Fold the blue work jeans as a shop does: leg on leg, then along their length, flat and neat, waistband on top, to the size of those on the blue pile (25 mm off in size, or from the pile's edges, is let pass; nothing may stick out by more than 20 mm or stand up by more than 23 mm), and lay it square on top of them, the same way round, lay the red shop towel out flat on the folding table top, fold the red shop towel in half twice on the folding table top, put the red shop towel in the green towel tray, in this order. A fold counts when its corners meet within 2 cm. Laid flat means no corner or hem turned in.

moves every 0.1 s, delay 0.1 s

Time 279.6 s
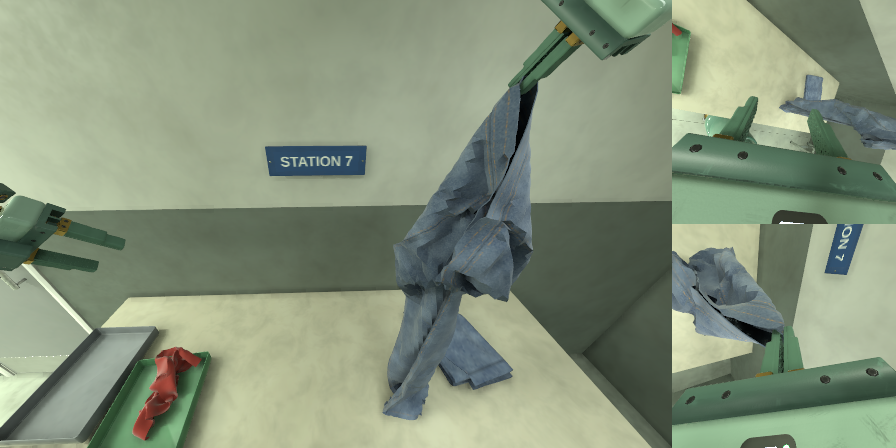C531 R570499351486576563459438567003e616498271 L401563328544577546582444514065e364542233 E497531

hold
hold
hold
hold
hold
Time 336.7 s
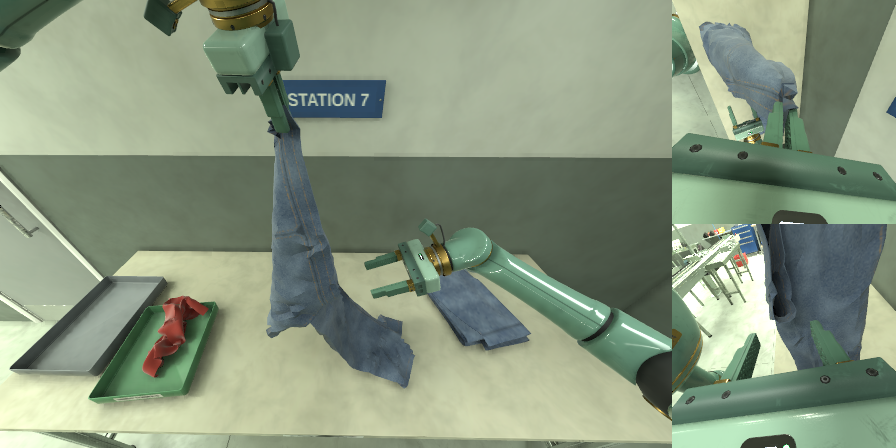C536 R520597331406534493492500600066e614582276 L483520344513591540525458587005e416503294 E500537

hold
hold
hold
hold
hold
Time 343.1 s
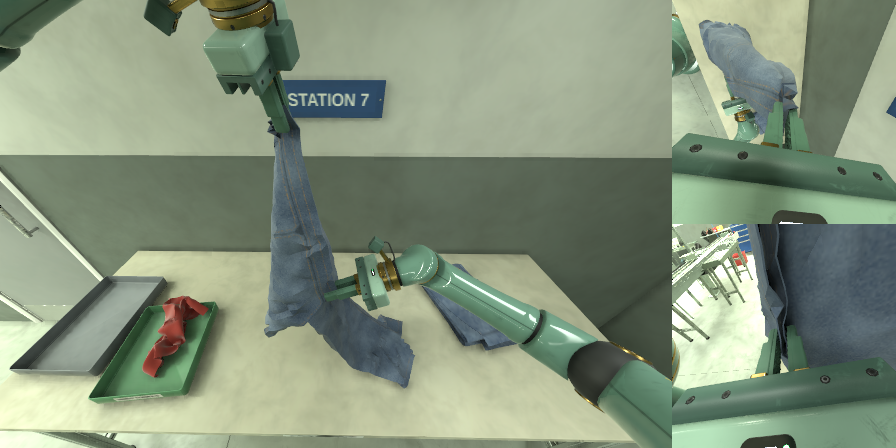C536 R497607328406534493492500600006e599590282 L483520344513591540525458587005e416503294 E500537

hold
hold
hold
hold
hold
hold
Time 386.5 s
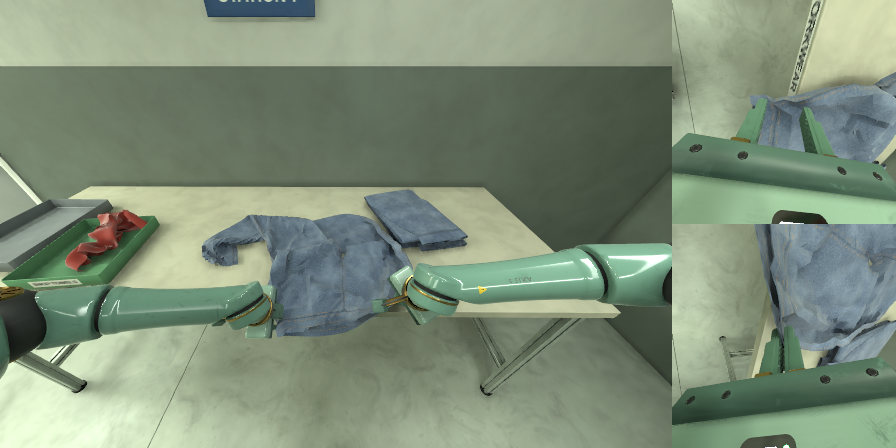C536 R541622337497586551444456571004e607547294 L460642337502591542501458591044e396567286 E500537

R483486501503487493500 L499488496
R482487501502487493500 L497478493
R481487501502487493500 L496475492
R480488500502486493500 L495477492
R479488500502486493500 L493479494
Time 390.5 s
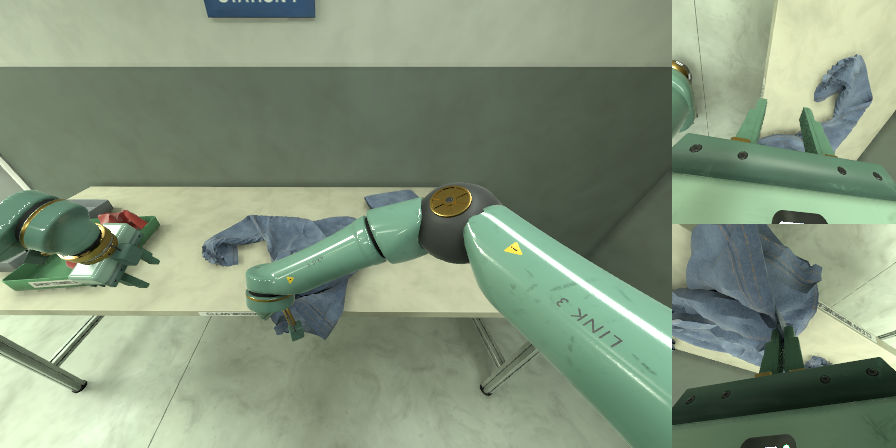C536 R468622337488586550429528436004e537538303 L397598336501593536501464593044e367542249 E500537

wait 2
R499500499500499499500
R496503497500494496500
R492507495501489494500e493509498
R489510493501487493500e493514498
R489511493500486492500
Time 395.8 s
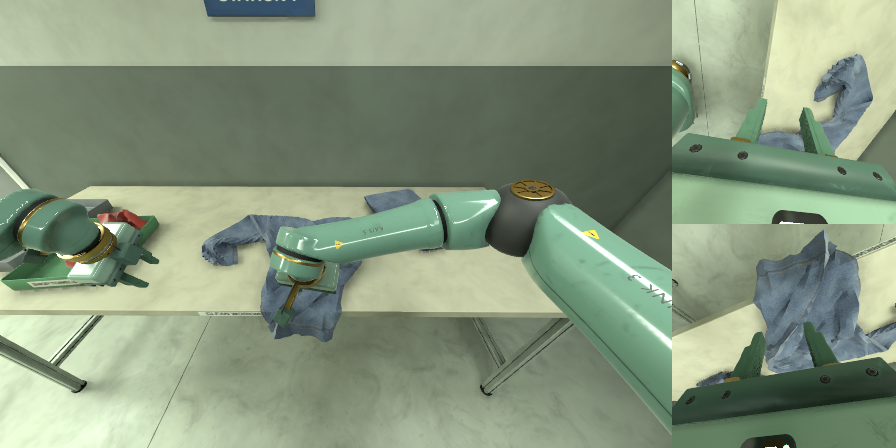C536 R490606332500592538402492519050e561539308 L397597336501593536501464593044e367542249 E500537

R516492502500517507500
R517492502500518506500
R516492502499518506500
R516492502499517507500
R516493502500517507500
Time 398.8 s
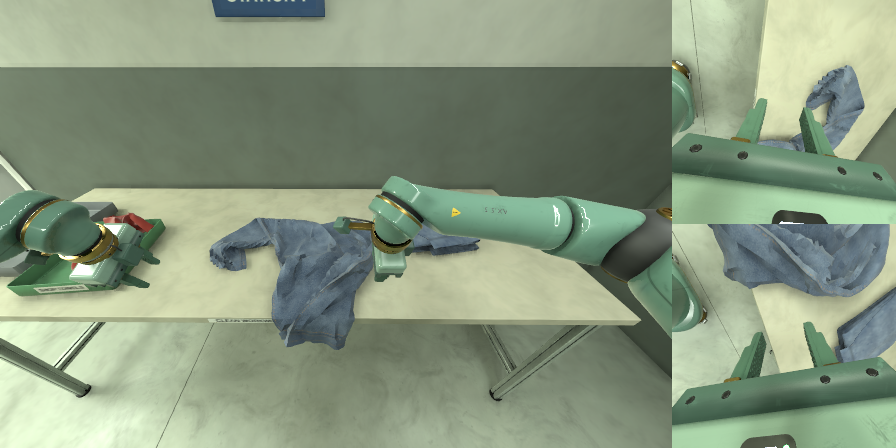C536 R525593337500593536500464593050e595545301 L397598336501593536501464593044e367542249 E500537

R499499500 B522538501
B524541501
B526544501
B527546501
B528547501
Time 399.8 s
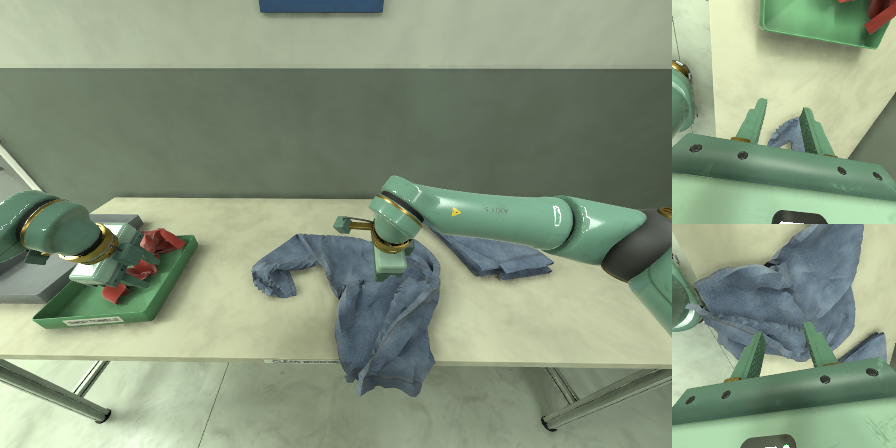C536 R526593337500594535500465594050e595545301 L397598336501593536501464593044e367542249 E500537

B525543501
B523540501
B522537501
B520532501
B516528500
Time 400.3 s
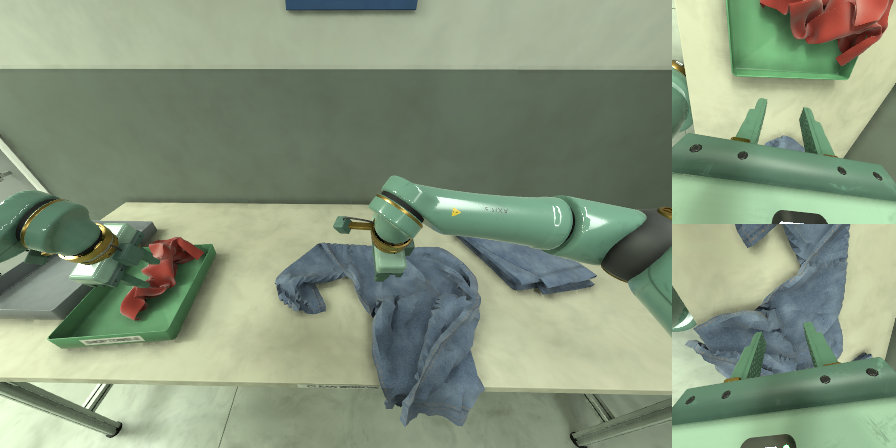C536 R526593337500594535499465594050e596545301 L397598336501593536501464593044e367542249 E500537

B513524500
B511518500
B508513501
B505508500
hold
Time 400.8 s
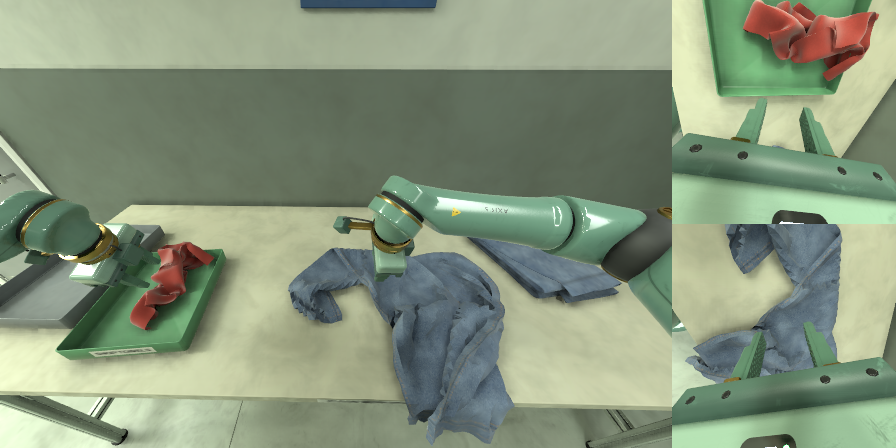C536 R526593337500594535500465594050e596545300 L397598336501593536501464593044e367542249 E500537

hold
hold
hold
hold
L517503498500496497507
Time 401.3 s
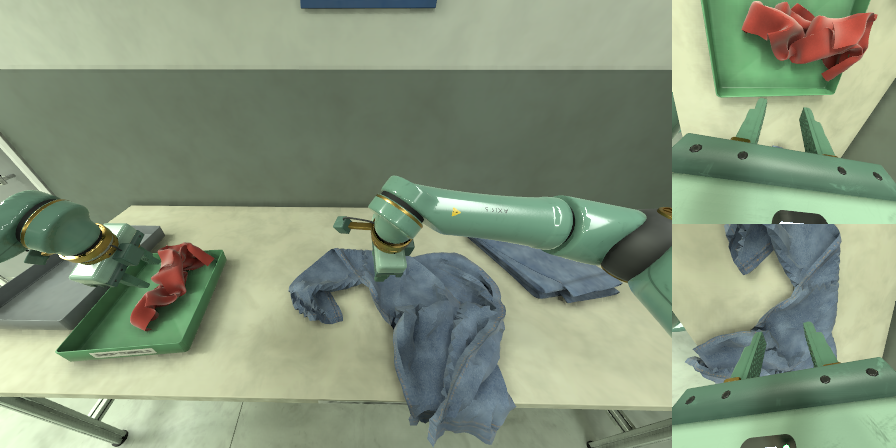C536 R526593337500594535500465594050e595545301 L397598336501593536501464593044e367542249 E500537

L535505496500492495514
L542508495500491494500
L540510495499491493507
L538511495499491493500
L537512495500491493507
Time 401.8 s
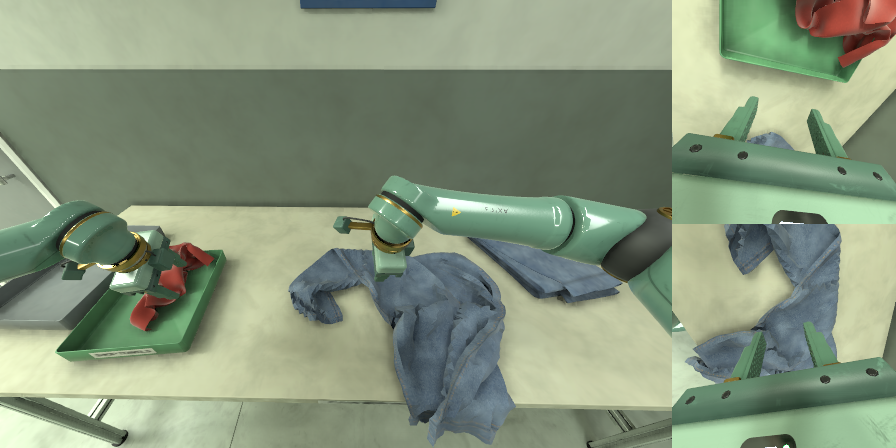C536 R526593337500594535500465594050e595545301 L416602335505593536482466592065e369544256 E500537

L539514496500491493500
L539514498500491493506e510506521
L538515499500491493500
L537515498499491493506
L536516498498491492500
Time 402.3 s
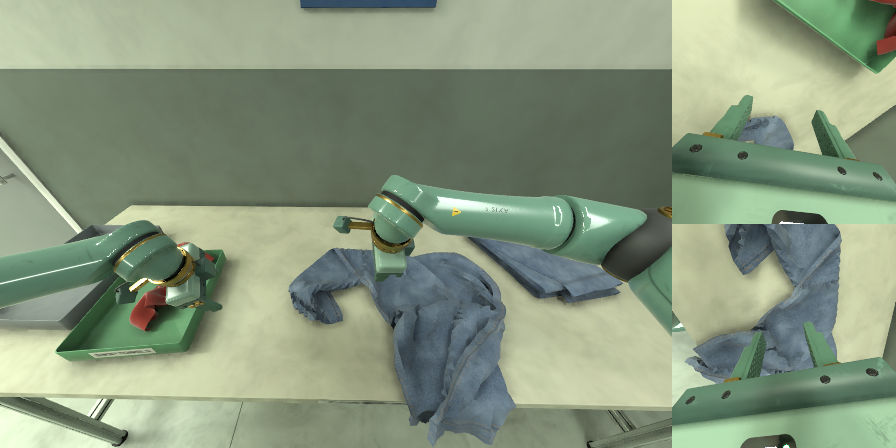C536 R526593337500594535500465594050e595544301 L436610333511592537463470588084e375549267 E500537

L534517498497492492505
L533521499497492493500
L533524501497492493505
L532527502497491493500
L531528502497491493506e519529511
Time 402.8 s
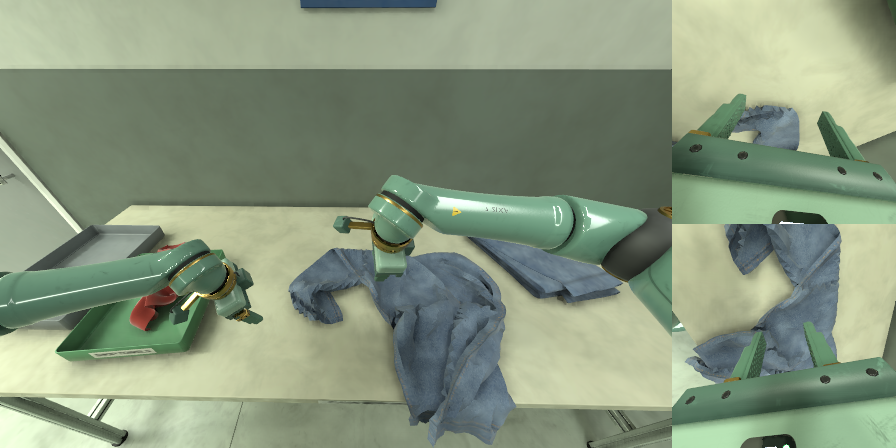C536 R526593337500593535500465593050e595544301 L453623334517593533446481582094e384559277 E500537

L529528503497492493500e520541503
L526528503497493493500e520545497
L515519502498495495500
hold
hold
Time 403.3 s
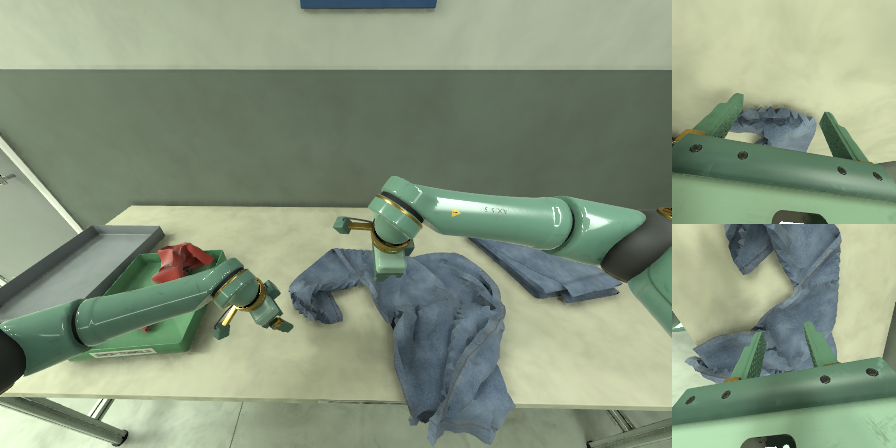C536 R526593337500594535500465594050e595545301 L463634336523592531436490576100e392574278 E500537

hold
L500499500
hold
hold
L500499500
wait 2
R496502501499506502500 L499499498501500500497
R492504502497512503500 L498498495501501501494
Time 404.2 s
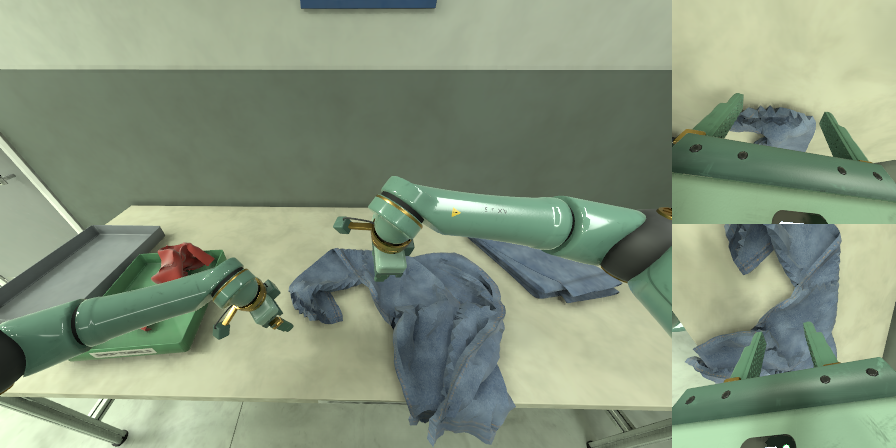C536 R525593337500594535500465594050e595545301 L463634336523592532436490576100e391574278 E500537

R490505502497515504500 L497499494
R490505502497515504500 L498499495501502501497
R490506502497515504500 L498500495
R490506502497515504500e487502505 L499500495501501500500
R490506503497515504500 L499500495501501500500
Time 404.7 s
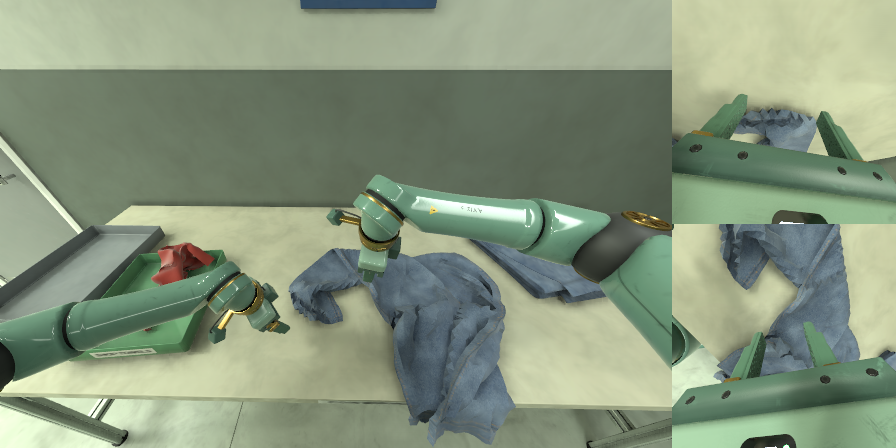C536 R520596338502596529528472592050e587548304 L462633333522592533438488577091e390574276 E500537

R490506504497515503500e488499504 L498499495501501500495
R490507502497515504500 L498499495501501501500
R490506502498515504500 L498499495501502501497
R489507502497515504500 L499499494
R488507503497515504500 L499499494500501500497
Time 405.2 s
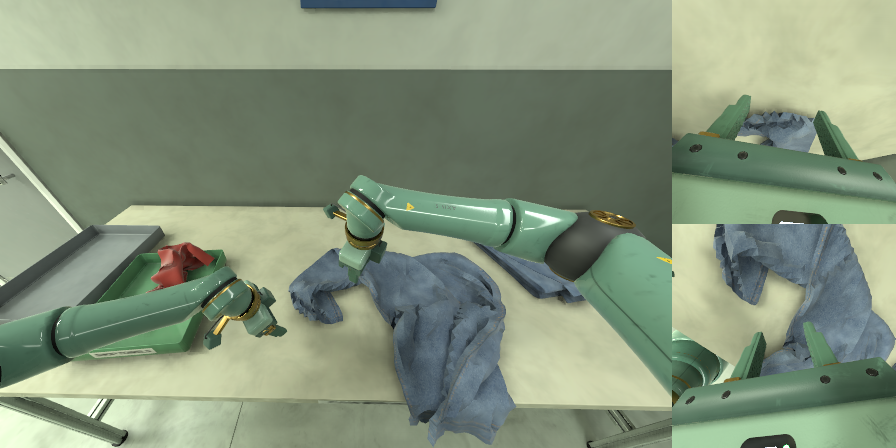C536 R515600340503597523554479581050e581550305 L461633331522591534440485579083e388573275 E500537

R489507502497515504500 L498499495501501500500
R489507502497514504500 L498499495501502501500
R489507503497514504500e488504501 L498500495
R488507503498515504500 L498500495501501500495
R488507504498515503500 L498499495501501500500
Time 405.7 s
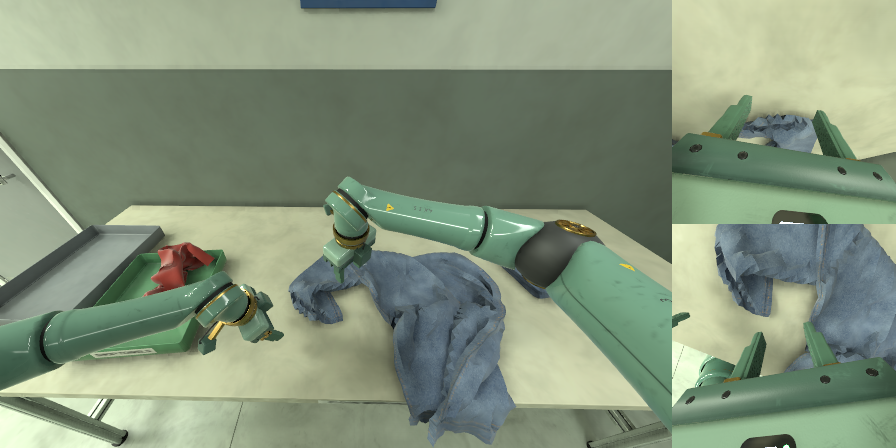C536 R509604342501599516576489564050e574554306 L460633328522591534442484580074e386573273 E500537

R488507504498515502500 L498499495501501501497
R489507504498515502500 L498499496501501501500
R489508503498515502500 L497499495501501500497
R488509503498515501500e484501501 L497499494501502500500
R487510503498515501500 L497499494
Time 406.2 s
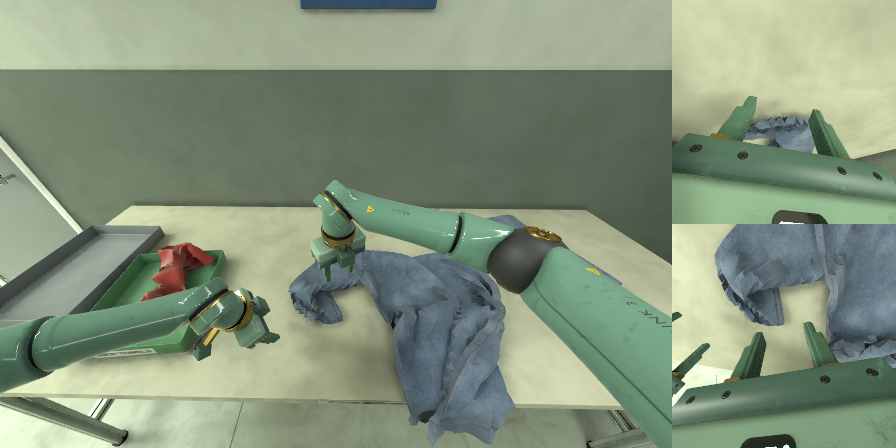C536 R502609343501599511591494541050e565556306 L459633326522591536443482581069e384573271 E500537

R488510504498516501500e483501500 L498500494501501501500
R489510504498516501500 L499499495501501501495
R490510504498515501500 L499499495
R489510504498515502500 L498499495501501500497
R488511504498515502500 L498499495501502501500
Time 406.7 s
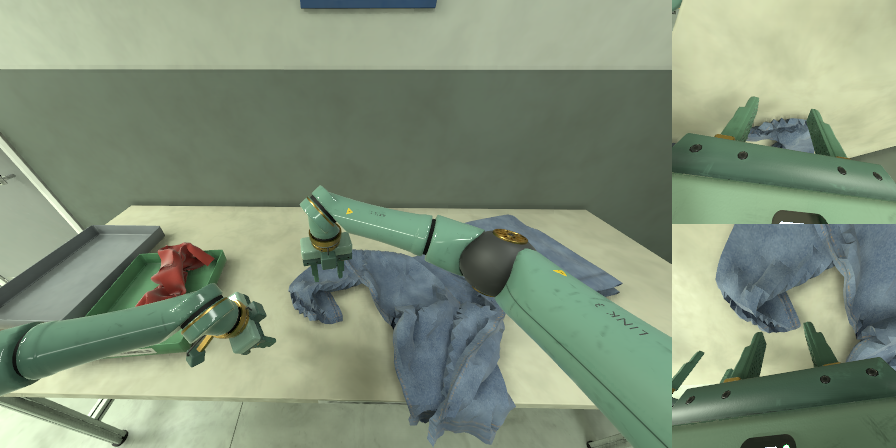C536 R496614346503600506599497513050e556559305 L458632323522590537445480581060e383572269 E500537

R488512504498516501500 L498499495501502501497
R488512504498515501500 L498500495
R488511505499515501500 L498500494501501500500
R488511506499515501500 L498499495
R489511505498514501500 L498500496501501501500
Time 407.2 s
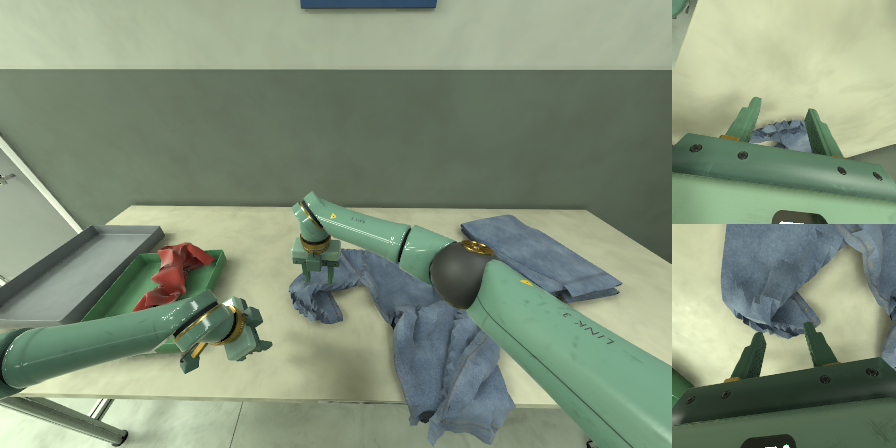C536 R489621348501600501599499484050e544561303 L457632320522590538448478582058e382572267 E500537

R493506502499509501500e485498497 L499500497
R497501501 L500500498500501500503
R500499500
L501499500500500500494
hold
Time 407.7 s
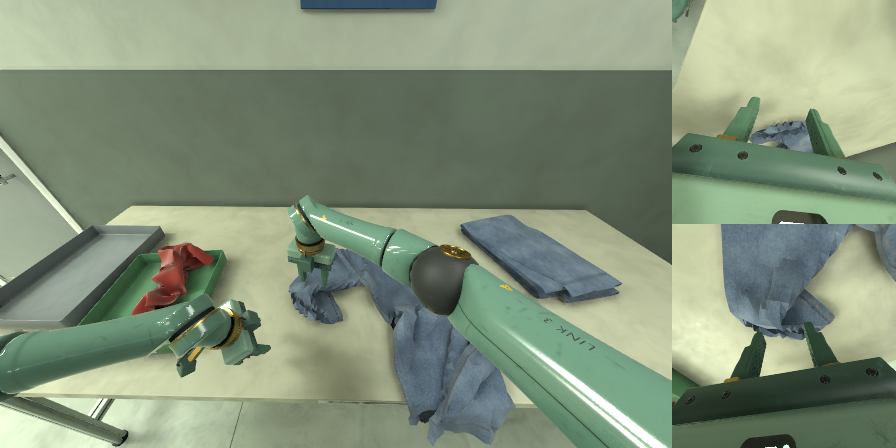C536 R486623349500600500596499474050e540561302 L457633320522590538449478583061e381572267 E500537

hold
hold
R498507499505499498503
R496516499511498497506e506507500
R496521500514497497500
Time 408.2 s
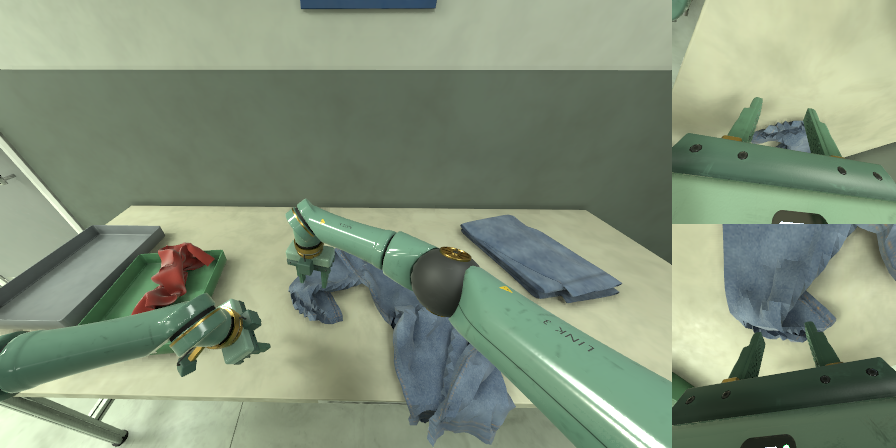C536 R486627349503600507597499475056e541563301 L457633320522590538449478583055e381572267 E500537

R497521501513497497500e505508499
R499521501510498498500
R500521501507499498500e499505498
R501521500
R500518500501500500504
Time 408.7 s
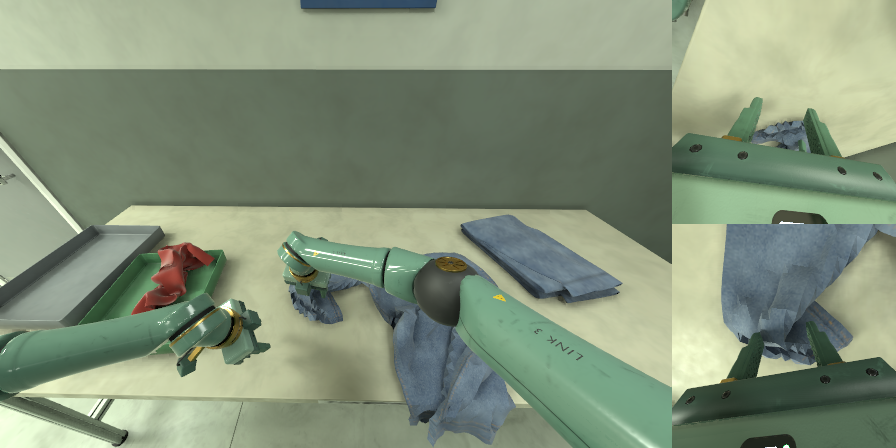C536 R485638350506597523598499478056e541567300 L457632320522590538449478583055e381572267 E500537

R500511500
R500504499500499500497
hold
R500499500500500500490
hold
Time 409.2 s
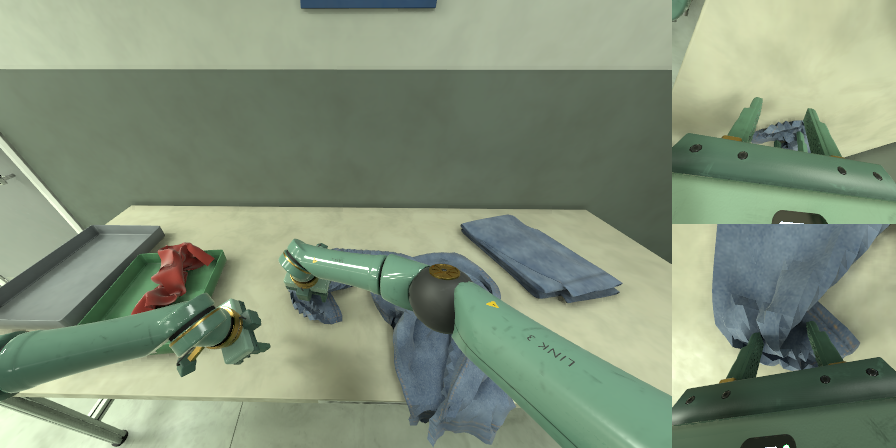C536 R485641350506597523598499479047e540568299 L457632320522590538449478583055e381572267 E500537

hold
R500500499500500500489
hold
R500500499500500500488
R500499500
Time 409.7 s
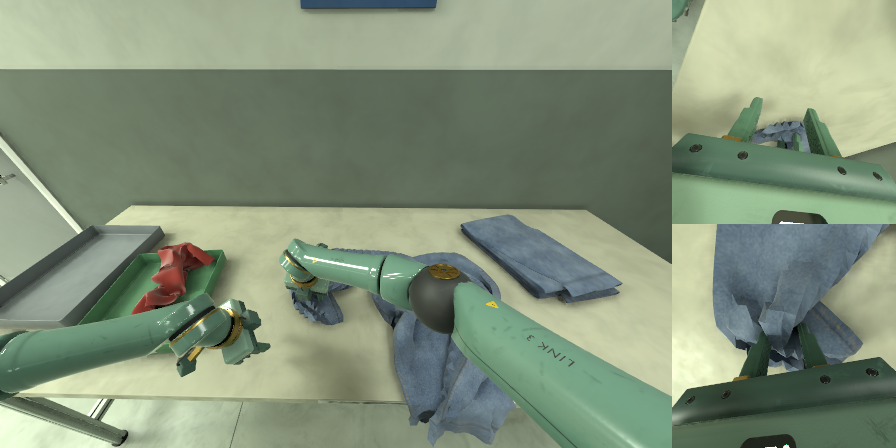C536 R485641349506597523598499479024e540568299 L457632320522590538449478583055e381572267 E500537

R500499500500500500490
hold
R501500499500500500497
hold
hold
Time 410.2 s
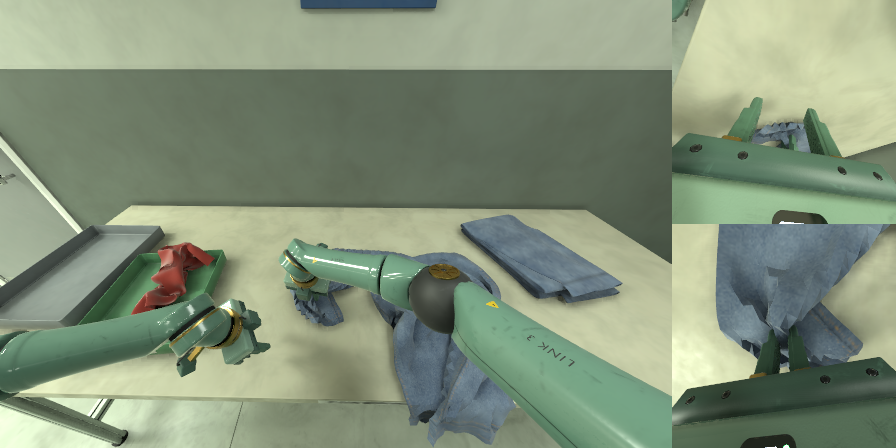C536 R485641349506597523598499479012e540568299 L457632320522590538449478583055e381572267 E500537

R500499500
R500499500500500500496
hold
hold
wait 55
R501493501
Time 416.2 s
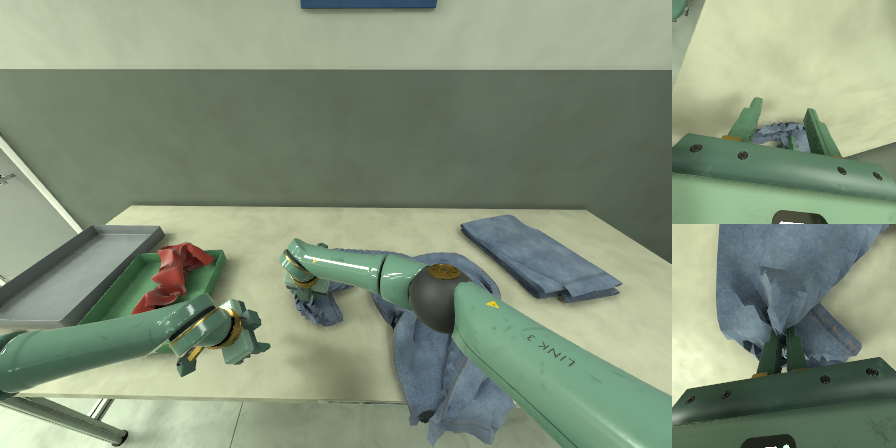C536 R485641350506597523598499479008e540568299 L457632320522590538449478583055e381572267 E500537

R502486503
R503483503
R503484501
R504484502
R504483503
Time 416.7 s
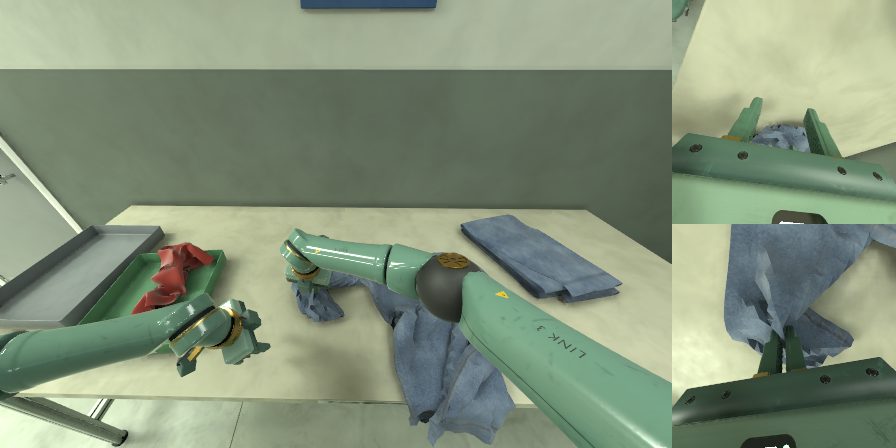C536 R486634351506597523598499479007e544564302 L457632320522590538449478583055e381572267 E500537

R503483503
R503483503
R503483503
R503484504
R502490502
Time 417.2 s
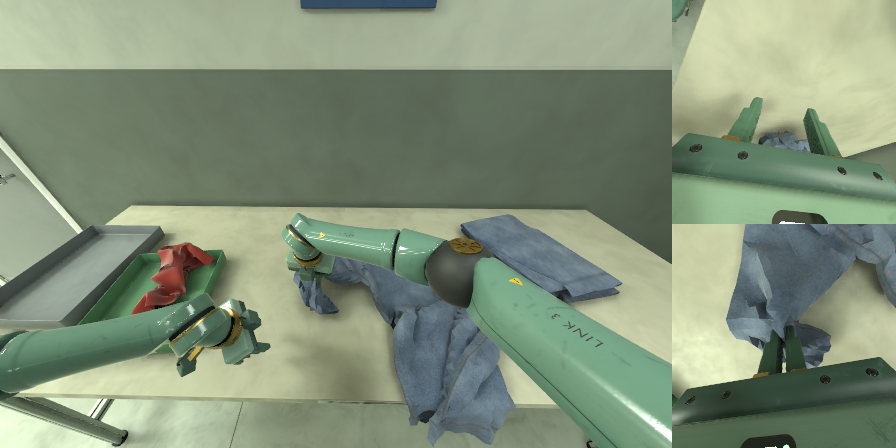C536 R488625353506597523598499479007e546559304 L457632320522590538449478583055e381572267 E500537

hold
hold
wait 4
L500500500500501500505
L503499502503505501500
L506499505506510502500
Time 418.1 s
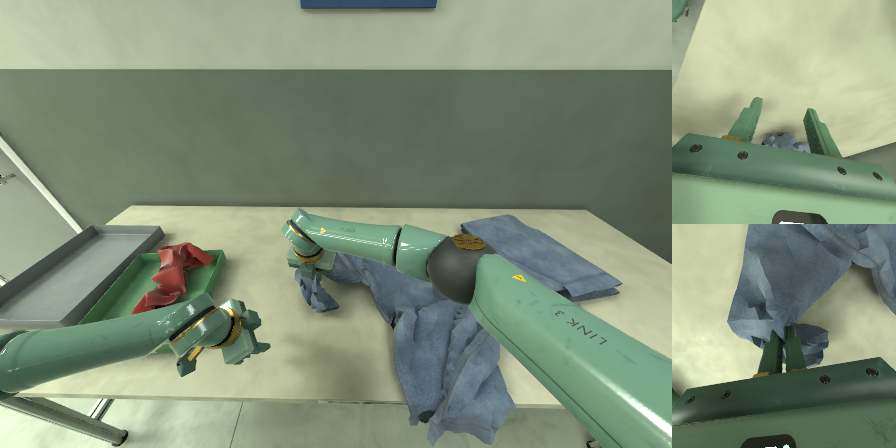C536 R488624353506597523598499479007e546558304 L457632320523590538450477583060e381572267 E500537

L508499506507513503500
L508498506507513503500
L508499505507513502500
L507499505507513502504
L507499506508512503500
